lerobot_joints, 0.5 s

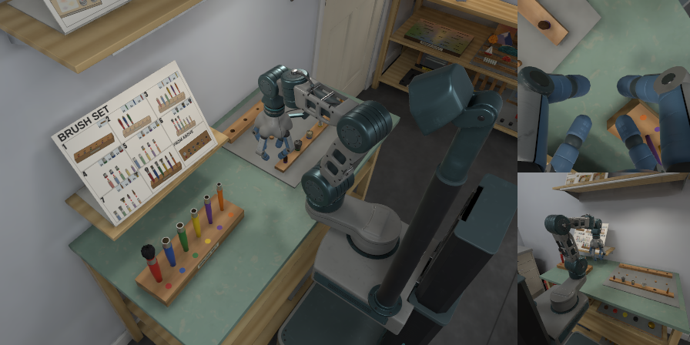R joints -9 19 -23 126 -2 77 -98, 439 -7 217, 0 1 -100, -1 100 1, 46, tips 0 -33 157, 32 0 157, 0 32 157, -33 0 158. Torso joints 593. Base. Camera -86 751 1184, 39 -52 -76, -80 -60 0
{"j1.pos": -9.0, "j2.pos": 18.9, "j3.pos": -23.1, "j4.pos": 126.5, "j5.pos": -2.0, "j6.pos": 76.5, "j7.pos": -98.4, "grip.pos": 29, "thumb_x.pos": 0.0, "thumb_y.pos": -32.8, "thumb_z.pos": 157.5, "index_x.pos": 32.4, "index_y.pos": 0.0, "index_z.pos": 157.0, "middle_x.pos": 0.0, "middle_y.pos": 32.4, "middle_z.pos": 157.0, "ring_x.pos": -33.1, "ring_y.pos": 0.0, "ring_z.pos": 157.6, "t1.pos": 592.8, "forward.pos": 0.0, "left.pos": 0.0, "turn_left.pos": 0.0}

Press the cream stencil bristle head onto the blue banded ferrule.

{"j1.pos": 0.8, "j2.pos": 23.5, "j3.pos": -16.2, "j4.pos": 126.5, "j5.pos": -1.0, "j6.pos": 69.7, "j7.pos": -97.9, "grip.pos": 29, "thumb_x.pos": 0.0, "thumb_y.pos": -33.5, "thumb_z.pos": 157.5, "index_x.pos": 32.8, "index_y.pos": 0.0, "index_z.pos": 157.1, "middle_x.pos": 0.0, "middle_y.pos": 32.8, "middle_z.pos": 157.1, "ring_x.pos": -33.4, "ring_y.pos": 0.0, "ring_z.pos": 157.1, "t1.pos": 593.2, "forward.pos": 0.0, "left.pos": 0.0, "turn_left.pos": 0.0}
